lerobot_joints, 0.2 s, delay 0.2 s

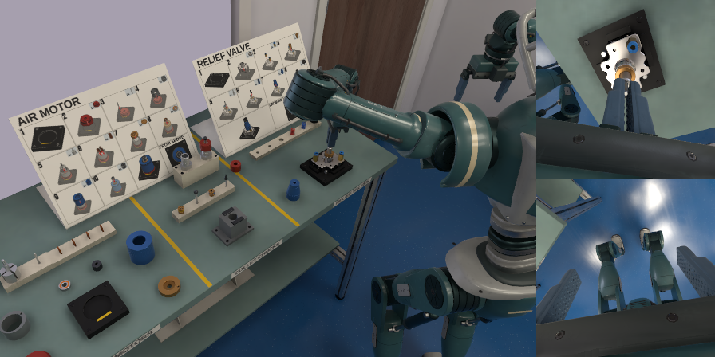R joints 98 20 -76 110 -77 103 -88, 352 -27 242, 0 0 -100, 0 -100 0, 110. L joints -19 110 5 123 -81 68 -54, 343 375 107, 0 0 -100, 100 1 0, 5. Torso joints 407. Base. Camera -625 709 920, 71 -12 -70, -11 -99 5
{"right_j1.pos": 98.2, "right_j2.pos": 20.4, "right_j3.pos": -76.1, "right_j4.pos": 110.2, "right_j5.pos": -76.7, "right_j6.pos": 102.8, "right_j7.pos": -87.7, "right_grip.pos": 100, "left_j1.pos": -19.3, "left_j2.pos": 110.1, "left_j3.pos": 5.2, "left_j4.pos": 122.7, "left_j5.pos": -81.4, "left_j6.pos": 67.5, "left_j7.pos": -54.1, "left_grip.pos": 4, "t1.pos": 406.6, "forward.pos": 0.0, "left.pos": 0.0, "turn_left.pos": 0.0}

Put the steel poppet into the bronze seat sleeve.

{"right_j1.pos": 98.2, "right_j2.pos": 20.4, "right_j3.pos": -76.1, "right_j4.pos": 110.2, "right_j5.pos": -76.7, "right_j6.pos": 102.8, "right_j7.pos": -87.7, "right_grip.pos": 100, "left_j1.pos": -20.1, "left_j2.pos": 110.0, "left_j3.pos": 5.2, "left_j4.pos": 122.6, "left_j5.pos": -81.9, "left_j6.pos": 66.9, "left_j7.pos": -53.9, "left_grip.pos": 5, "t1.pos": 406.6, "forward.pos": -0.1, "left.pos": 0.2, "turn_left.pos": 0.0}
